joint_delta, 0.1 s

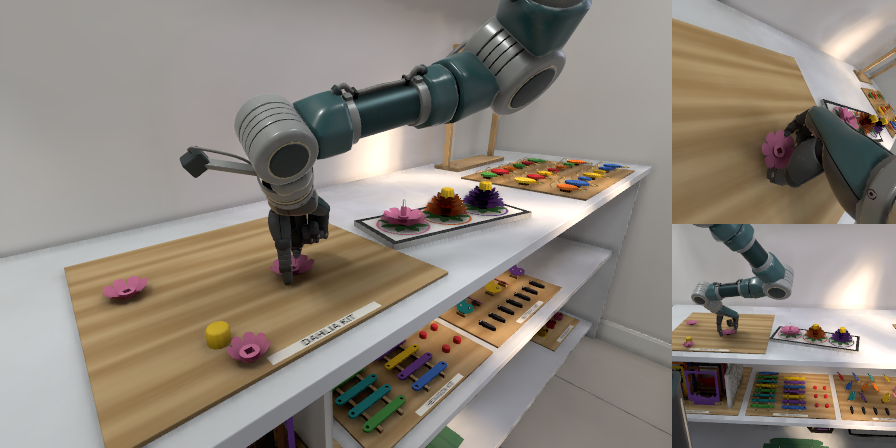R joints 29 40 -70 104 9 -98 121, 428 -191 24, 0 0 -100, 50 -86 0, 36, tips 15 10 125, 15 78 126, 6 44 68, -10 41 61, -21 40 55. Torso joints 810. Base. Camera 100 158 261, 54 -77 -35, -82 -57 -2

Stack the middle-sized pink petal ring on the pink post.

R511507500517514484502485t500504500i500497500m500500500r500500500l500500500 B500500500
